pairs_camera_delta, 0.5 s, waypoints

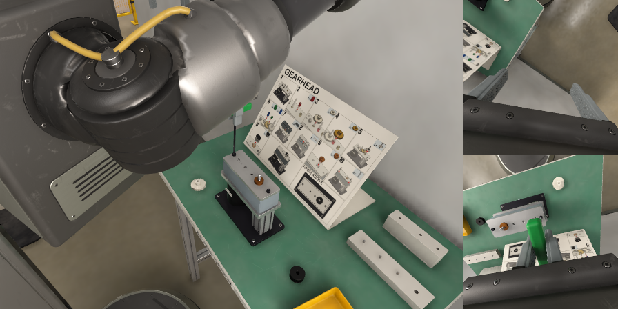R 7 -90 755, -1 74 67, -51 -58 63, 17. L -177 -413 884, 0 73 68, -83 -37 41, 110. Base. Camera 1554, 0 -73 -68

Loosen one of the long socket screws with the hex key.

R: position x=+0 y=-3 z=-4 rotation rx=+0.2 ry=+0.7 rz=+0.2 grip=-17 | L: position x=+0 y=+0 z=-1 rotation rx=+0.1 ry=+0.0 rz=+0.0 | base forward=+0 left=+0 turn_left=+0.0
